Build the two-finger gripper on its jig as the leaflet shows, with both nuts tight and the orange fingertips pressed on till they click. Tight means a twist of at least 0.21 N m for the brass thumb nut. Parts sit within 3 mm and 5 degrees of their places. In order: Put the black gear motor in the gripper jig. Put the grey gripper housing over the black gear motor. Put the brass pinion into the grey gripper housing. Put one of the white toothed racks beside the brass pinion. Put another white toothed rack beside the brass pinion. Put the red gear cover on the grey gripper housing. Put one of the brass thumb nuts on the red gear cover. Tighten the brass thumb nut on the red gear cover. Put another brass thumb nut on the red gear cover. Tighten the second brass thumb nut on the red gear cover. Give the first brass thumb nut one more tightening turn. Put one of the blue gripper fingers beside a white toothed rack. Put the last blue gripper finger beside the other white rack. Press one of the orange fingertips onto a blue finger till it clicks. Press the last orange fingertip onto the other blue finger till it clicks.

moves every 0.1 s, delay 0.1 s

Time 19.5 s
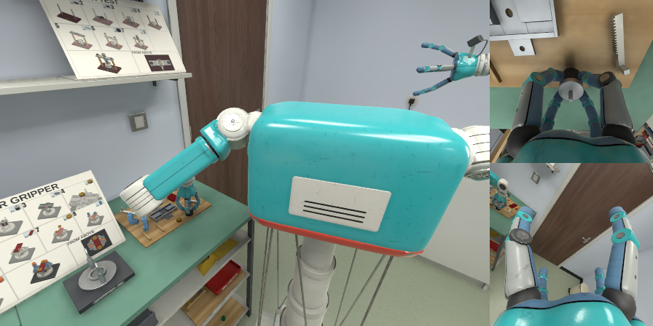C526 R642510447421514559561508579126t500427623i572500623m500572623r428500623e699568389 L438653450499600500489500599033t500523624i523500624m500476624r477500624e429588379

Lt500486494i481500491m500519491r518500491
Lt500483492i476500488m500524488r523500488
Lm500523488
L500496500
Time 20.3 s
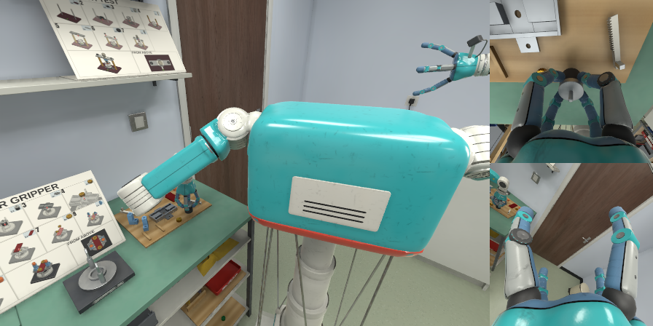C526 R642510447421514559561508579126t500427623i572500623m500572623r428500623e699568389 L437645449499600500489500599030t500521623i522500623m500478623r478500623e427583377

L486453477e498474475
L479461466500500502500e506475465
L475473458501500504500e521490458
L471484453501500506500e536508456
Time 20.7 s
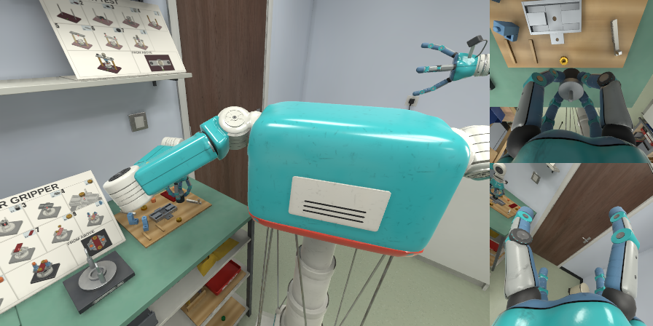C526 R642510447421514559561508579126t500427623i572500623m500572623r428500623e699568389 L429626438497600501489498599030t500521623i522500623m500478623r478500623e430574362

L469490449500500509500e544516460
L470492450500501511500e546518467
L471493451499500513500e544517474
L471492451497499514500e540514481
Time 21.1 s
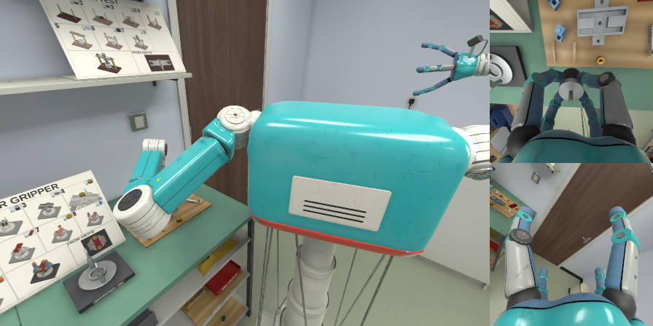C526 R642510447421514559561508579126t500427623i572500623m500572623r428500623e699568389 L415623417483599503490495599030t500521623i522500623m500478623r478500623e449581346

L470492450495500511500e533511488
L469492450495500506500e524510494
L468492450496499496500e507501497
L468492451499499487500e490487497
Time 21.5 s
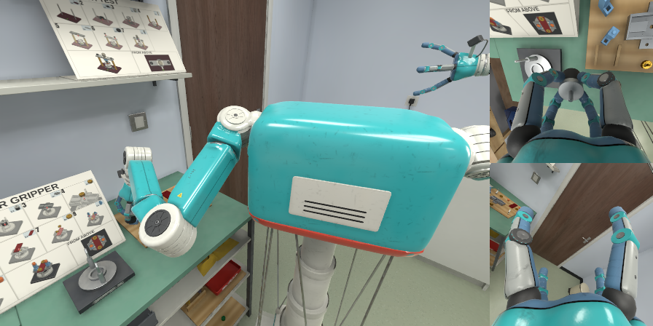C526 R642510447421514559561508579126t500427623i572500623m500572623r428500623e699568389 L400620395471596497490500599030t500521623i522500623m500478623r478500623e459585342

L469492455501500484500
L473495458502500485500
L478500465502500489500
L482505472502500492500
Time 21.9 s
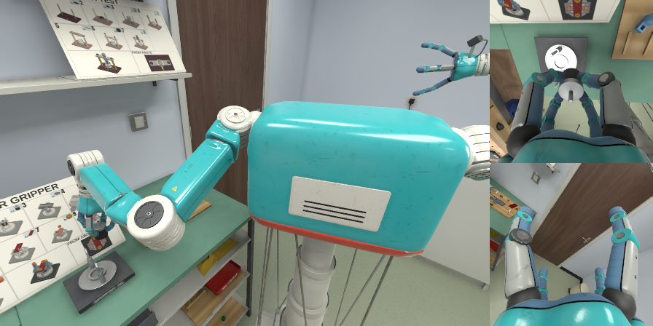C526 R642510447421514559561508579126t500427623i572500623m500572623r428500623e698568389 L387618376494600498489501599030t500521623i522500623m500478623r478500623e451575341

L489509483501500496500
L495512492500500498500e498506504
L499509498
L500504500
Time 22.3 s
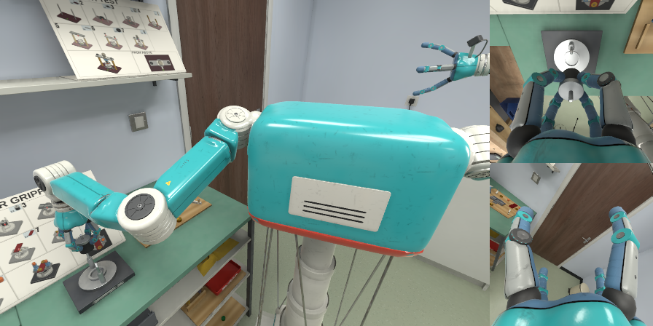C526 R642510447421514559561508579126t500427623i572500623m500572623r428500623e699568389 L383623369501600500490500599030t500521623i522500623m500478623r478500623e449576343

L500500500500500501500
hold
hold
hold
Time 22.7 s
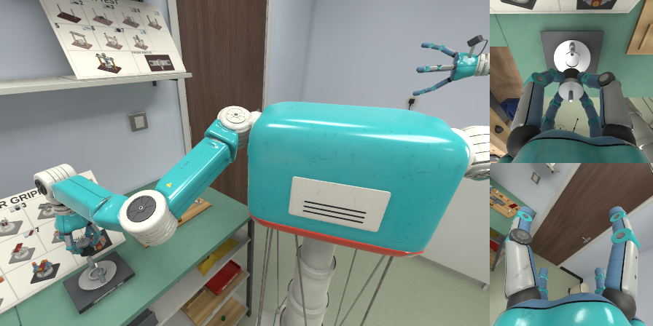C526 R642510447421514559561508579126t500427623i572500623m500572623r428500623e699568389 L382624369500600500490500599030t500521623i522500623m500478623r478500623e450576343

hold
L501514500
L502531500
L502537500e506521509
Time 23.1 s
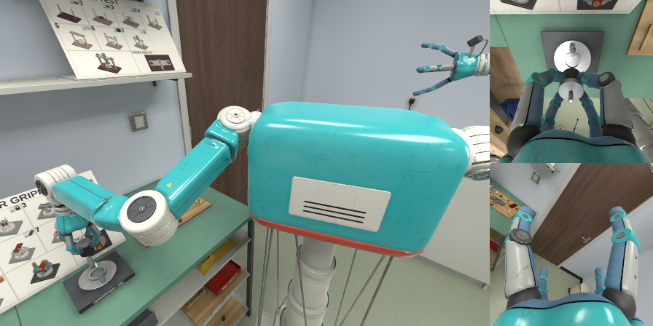C526 R642510447421514559561508579126t500427623i572500623m500572623r428500623e699568389 L383629369500600500490500599030t500521623i522500623m500478623r478500623e450579344

L501535500e506527514
L500529500e505522513
L501520500
L500509500
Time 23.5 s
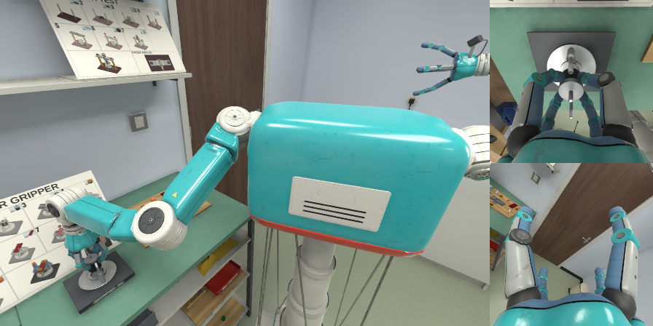C526 R642510447421515559561508579126t500427623i572500623m500572623r428500623e698568389 L383643369500600500490500599030t500521623i522500623m500478623r478500623e452588348

L500502500
L500498500
hold
hold
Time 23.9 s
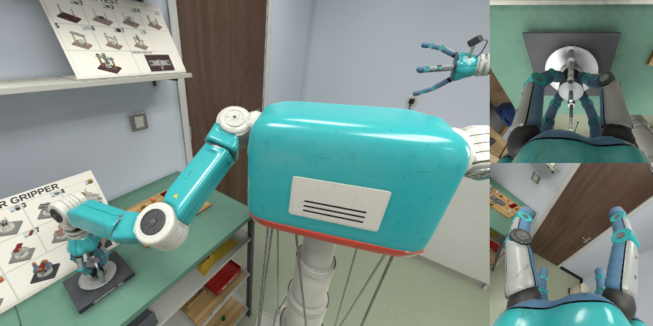C526 R642510447421514559561508579126t500427623i572500623m500572623r428500623e698568389 L383645369500600500490500599030t500521623i522500623m500478623r478500623e452588349

hold
L500499500
L501500500t500484492i477501488r521501490
L501501499
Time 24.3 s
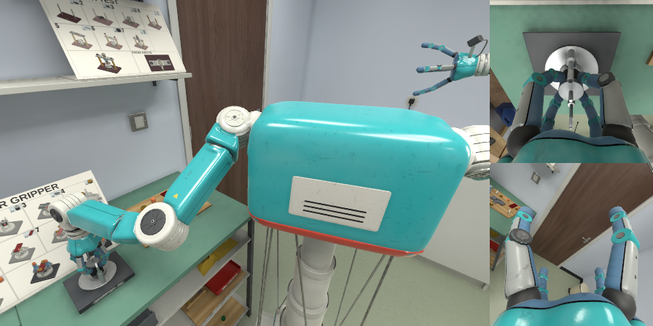C526 R642510447421514559561508579126t500427623i572500623m500572623r428500623e698568389 L383645369500600500490500599030t500521623i522500623m500478623r478500623e453588349

L501502499
L500503500
L500503500
L500502500
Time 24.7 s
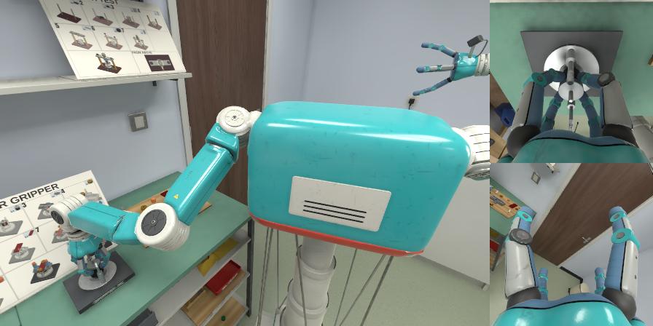C526 R642510447421514559561508579126t500427623i572500623m500572623r428500623e698568389 L383647369500600500490500599030t500521623i522500623m500478623r478500623e453589349

L501503500
L500502500
L500500500
hold
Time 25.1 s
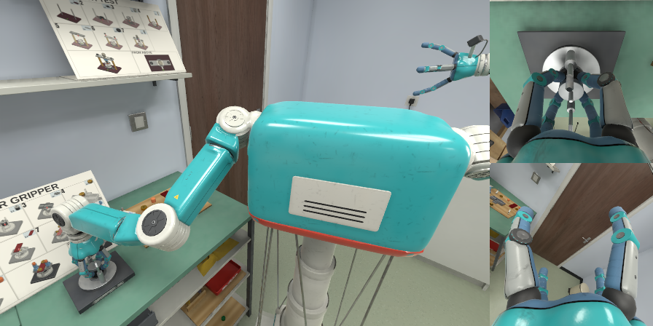C526 R642510447421514559561508579126t500427623i572500623m500572623r428500623e698568389 L383648369500600500490500599030t500521623i522500623m500478623r478500623e453589349

hold
Lt500492497i488500495m500512495r511500496
Lt500500501i499500500m500501500r501500500
Lt500502500i501500500m500499500r499500500
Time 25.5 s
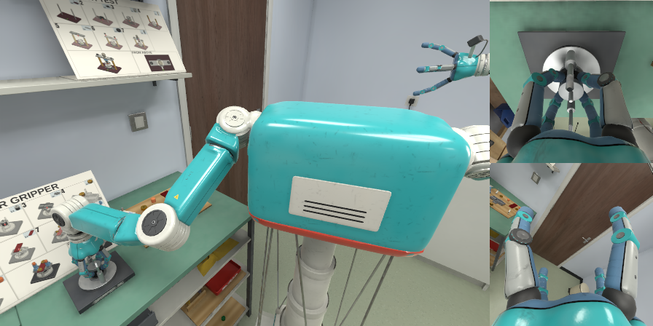C526 R642510447421514559561508579126t500427623i572500623m500572623r428500623e698568389 L383648369500600500490500599031t500522623i522500623m500477623r478500623e453589349

L500497500t500502500i502500500m500498500r498500500
L500486500t500503499i503500499m500497499r497500499
L500471501t500507499i508500499m500493499r492500499
L502460508498499504500t500515500i516500500m500485500r484500500e503492492
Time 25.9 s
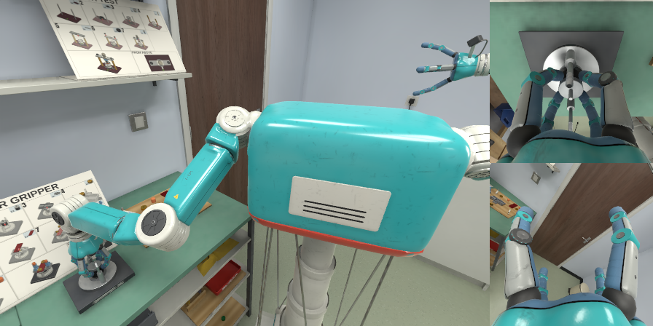C526 R642510447421515559561508579126t500427623i572500623m500572623r428500623e698568389 L383644369500600499490501599037t500525623i525500623m500474623r475500623e453586347

L505457518497499509500t500522500i522500500m500478500r478500500e509497492
L511471534496500515500t500525500i525500500m500474500r474500500e516507495
L515487548496500520500t500522500i523500500m500477500r477500500e520518502
L517499556499499522500e521526510
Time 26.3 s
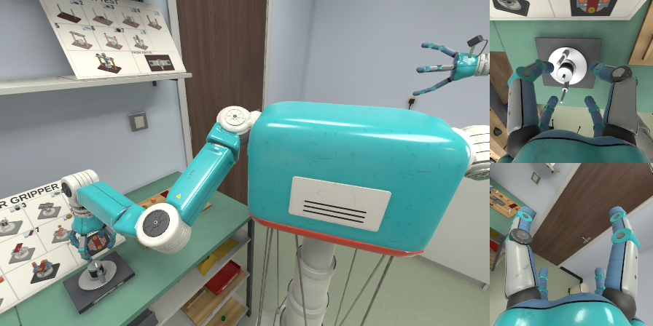C526 R642510447421514559561508579126t500427623i572500623m500572623r428500623e699568389 L387630380482598495489503599087t500551623i550500624m500450624r450500623e459589345

L517504558502500520500e519530516
L516506557505501515500
L516506557507500509500
L515506557507500500500
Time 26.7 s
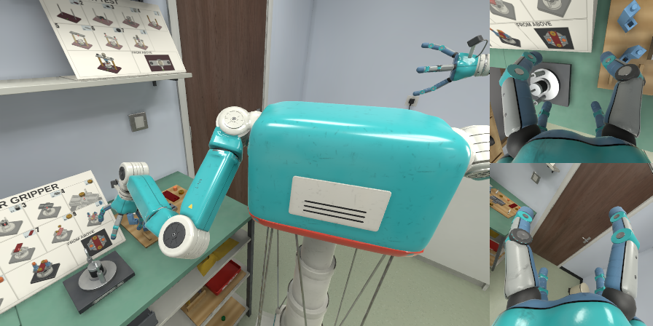C526 R642510447421514559561508579126t500427623i572500623m500572623r428500623e698568389 L395631405456590500488494599107t500560623i560500623m500440623r440500623e464601354

L514506558507501492500e474508525
L514506557505501485500e456491521
L513506554502500481500e446481524
L512509550499499480500e447479531
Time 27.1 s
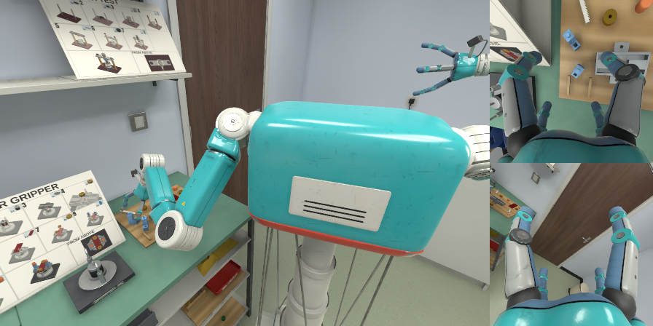C526 R642510447421514559561508579126t500427623i572500623m500572623r428500623e698568389 L403634431470595508487488598107t500560623i561500623m500440623r439500623e447599366

L511514545497499481500e456481534
L508520534497500484500e470487531
L505523522497500489500
L503521510498500494500
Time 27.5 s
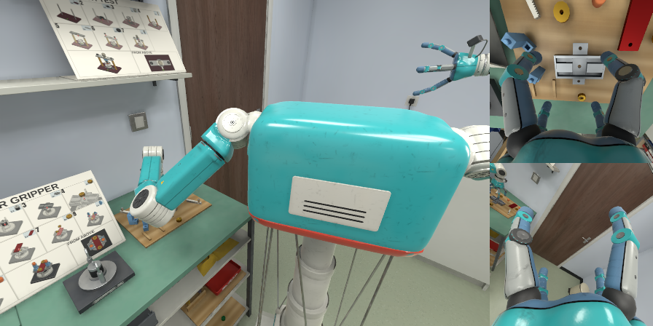C526 R642510447421515559561508579126t500427623i572500623m500572623r428500623e698568389 L408642448496600502484498599107t500560623i561500623m500440623r439500623e434594380

L501516504499500497500
L500508501
hold
L500500499
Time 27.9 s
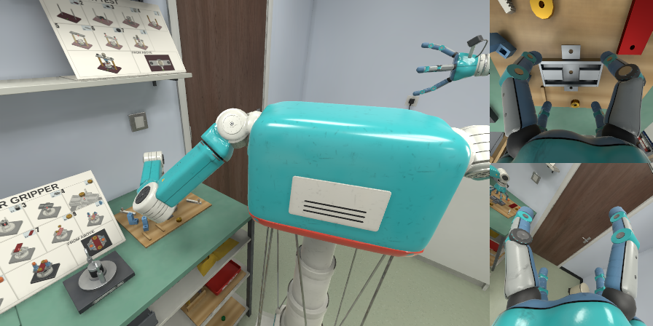C526 R642510447421514559561508579126t500427623i572500623m500572623r428500623e698568389 L409648450500600500484500599107t500560623i561500623m500440623r439500623e435596382

hold
L500499499
hold
hold
L500508500t500494500i495500500m500504500r505500500
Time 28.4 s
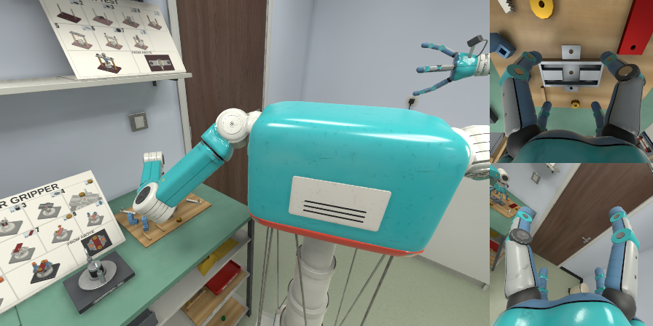C526 R642510447421514559561508579126t500427623i572500623m500572623r428500623e698568389 L409648450500600500484500599107t500560623i561500623m500440623r439500623e435596382

L500517499
L499521499501500500500m500504500r505500500
L500519500i495500500m500504500r505500500
L500511500i495500500m500504500r505500500
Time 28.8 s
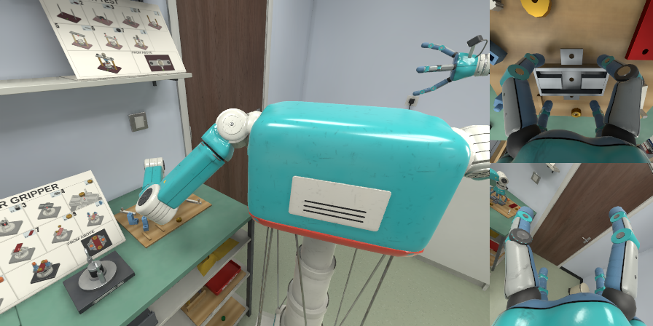C526 R642510447421514559561508579126t500427623i572500623m500572623r428500623e698568389 L409657450500600501484499599097t500555623i555500623m500444623r445500623e437598382

Lt500499500i495500500m500504500r505500500
Lt500498500i495500500m500504500r505500500
L500499500t500497500i495500500m500505500r505500500
Lt500496500i495500500m500505500r505500500
Lt500496500i495500500m500505500r505500500
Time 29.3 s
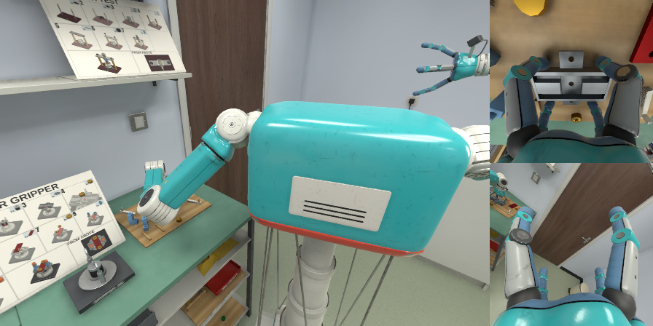C526 R642510447421514559561508579126t500427623i572500623m500572623r428500623e698568389 L409658450500600501484499599088t500551623i548500623m500450623r452500623e437599382

Lt500497500i495500500m500505500r505500500
Lt500497500i495500500m500505500r501500500
Lt500497500i500500499m500501500r499500500
Lt500496500i501500500m500499500r499500500
Lt500496500
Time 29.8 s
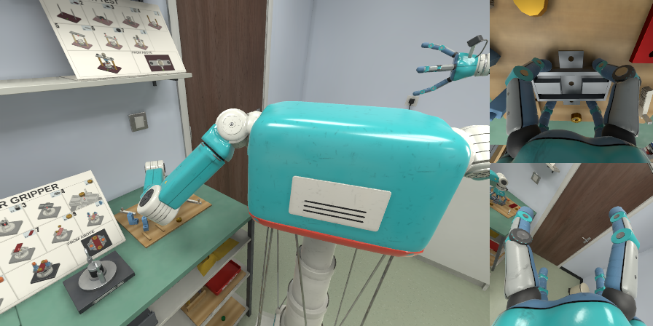C526 R642510447421514559561508579126t500427623i572500623m500572623r428500623e698568389 L409658450500600501484499599080t500546623i547500623m500453623r453500623e437599382

Lt500499500i496500500m500504500r504500500
Lt500494499i488500499m500512499r511500499
Lt500489498i482500497m500519497r518500497
Lt500488498i482500497m500519497r518500497
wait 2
L500484499501500501500
L500469498502500504500e498493490
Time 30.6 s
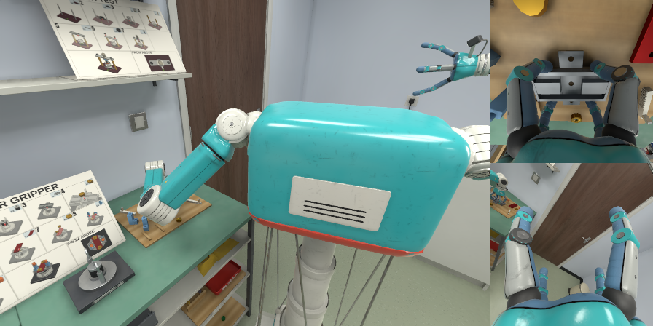C526 R642510447421515559561508579126t500427623i572500623m500572623r428500623e698568389 L409657450500600501484499599075t500545623i544500623m500456623r456500623e436598382

L499457493503500509500e499490481
L498452486505501513500e502486471
L495453474505501517500e508483460
L492461461504501520500
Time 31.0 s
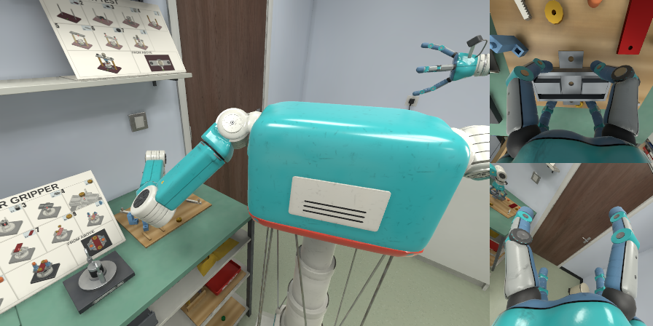C526 R642510447421515559561508579126t500427623i572500623m500572623r428500623e698568389 L407638445484598508486490599075t500544623i544500623m500456623r456500623e437592369

L489474452501500519500
L487484446498500516500e529483455
L486490444495500511500e537499467
L485492444493499505500e537507478
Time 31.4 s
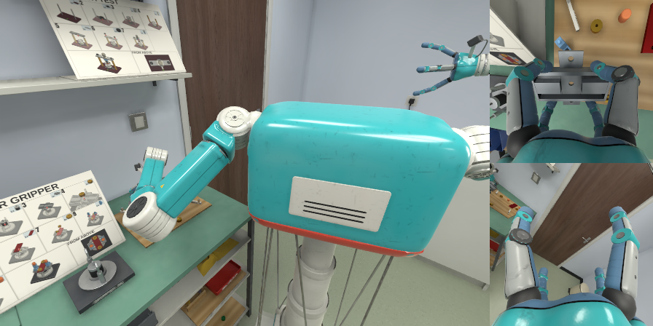C526 R642510447421514559561508579126t500427623i572500623m500572623r428500623e698568389 L401629424459591509490486598075t500544623i544500623m500456623r456500623e449586350

L484492443492499497500e529509487
L484491443493500491500e518505493
L484492444495500485500e506499496
L484491444497500482500e495487494
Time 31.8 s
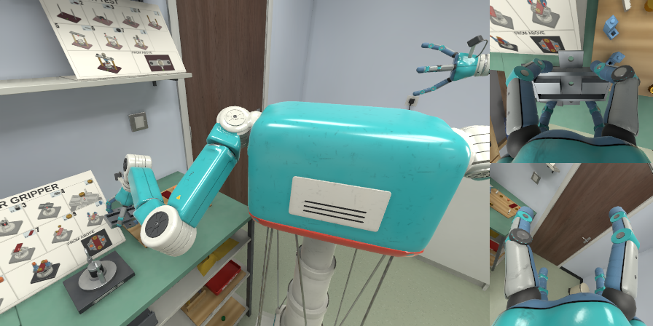C526 R642510447421514559561508579126t500427623i572500623m500572623r428500623e699568389 L393626399465594499489497599075t500544623i544500623m500456623r456500623e458588345

L485492448500500481500e488478492
L486494452502500482500e486477493
L488500459503501486500e488483496
L491506468502501490500e492490499
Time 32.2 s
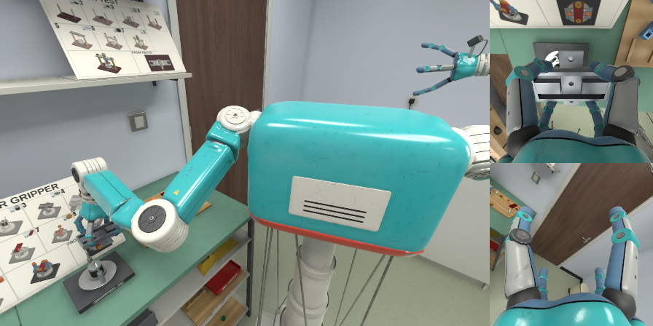C526 R642510447421514559561508579126t500427623i572500623m500572623r428500623e698568389 L386624377492600499489501599075t500544623i544500623m500456623r456500623e453579342

L494510480501500494500
L498512491
L500509498
L500504499
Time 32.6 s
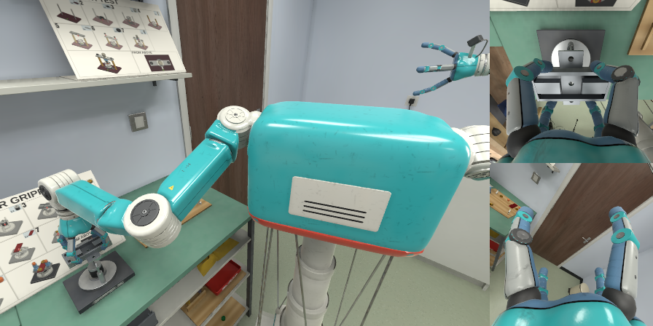C526 R642510447421515559561508579126t500427623i572500623m500572623r428500623e699568389 L384629369500600500490500599075t500544623i544500623m500456623r456500623e451579343

hold
hold
hold
hold
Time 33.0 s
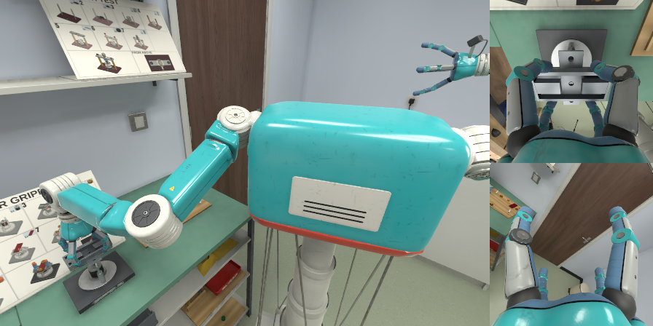C526 R642510447421514559561508579126t500427623i572500623m500572623r428500623e698568389 L384630369499600500490500599075t500544623i544500623m500456623r456500623e452579343

hold
L500499500
L500500500
L500501500i483499497r517499497
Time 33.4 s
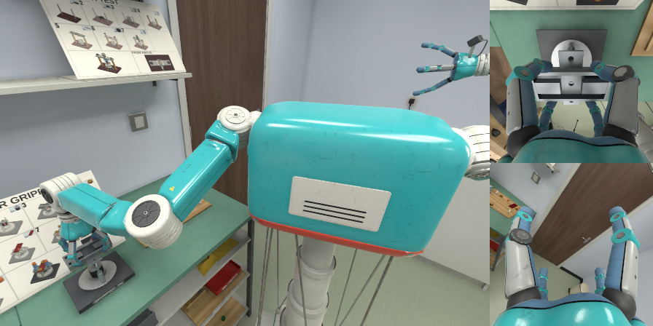C526 R642510447421514559561508579126t500427623i572500623m500572623r428500623e698568389 L384630369499600500489500599075t500544623i544500623m500456623r456500623e452580343

L500501499500501500500i483499497r517499497
L500501499i483499497r517499497
L500502500i483499497r517499498
L500503500i483499497r516499498
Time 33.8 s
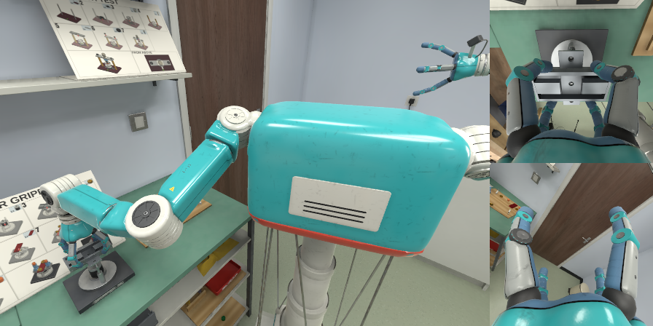C526 R642510447421514559561508579126t500427623i572500623m500572623r428500623e698568389 L384631369499600500490500600075t500544623i544500623m500456623r456500623e452580343

L500503500i483499497r516499497
L500503500i483499497r517498497
L500504500i483499497r517498497
L501504500i483499497r516498497
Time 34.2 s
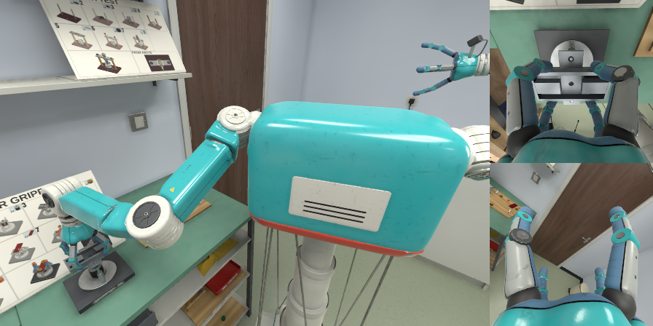C526 R642510447421514559561508579126t500427623i572500623m500572623r428500623e699568389 L383634369499600500490500600075t500544623i544500623m500456623r456500623e452581344

L501503500i483499497r516498497
L500503500i483499497r516498497
L500504500i483499497r516498497
L500504500i483498497r516498497
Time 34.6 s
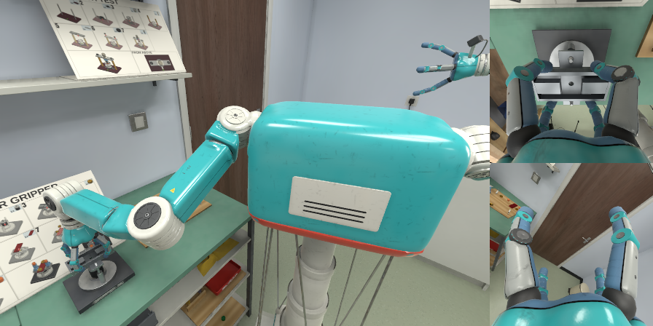C526 R642510447421514559561508579126t500427623i572500623m500572623r428500623e699568389 L384636369499600500490500600075t500544623i544500623m500456623r456500623e452582344

L500503500i483498497r516498497
L500503500i483498497r516498497e500506504
L500503500i483498497r516498497e501509505
L500503500i483498497r516498497e501509505
